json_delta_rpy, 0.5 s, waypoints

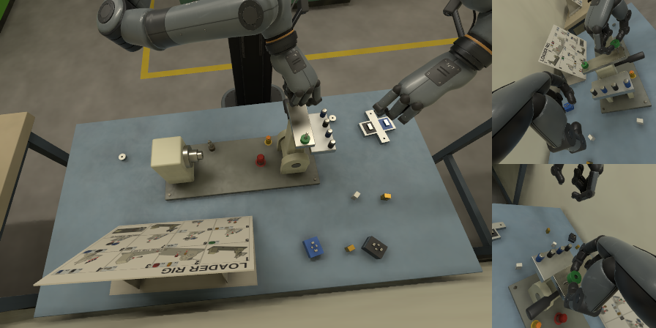R 512 64 262, 0 0 -100, 87 50 0, 8, tips 17 28 108, 25 61 109, 6 45 63, -14 43 56. L 602 249 303, 0 -1 -100, -41 91 -1, 19, tips 17 -22 108, 26 -70 109, 6 -44 75, -13 -40 67. Base. Camera 881 -76 752, -40 -1 -92, 10 99 -5

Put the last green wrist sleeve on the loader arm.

{"right": {"position": {"x": 0.5, "y": -0.8, "z": -12.9}, "grip": 0.00, "thumb": {"thumb_x": 0.7, "thumb_y": 3.4, "thumb_z": -1.3}, "index": {"index_x": -1.0, "index_y": -4.0, "index_z": -1.7}, "middle": {"middle_x": 0.0, "middle_y": 0.1, "middle_z": 0.0}, "ring": {"ring_x": 0.1, "ring_y": 0.0, "ring_z": -0.1}}, "left": {"position": {"x": 0.0, "y": 0.1, "z": 0.0}, "thumb": {"thumb_x": -0.1, "thumb_y": 0.2, "thumb_z": 0.1}, "index": {"index_x": -0.1, "index_y": -0.1, "index_z": 0.1}, "ring": {"ring_x": -0.1, "ring_y": 0.4, "ring_z": 0.3}}}
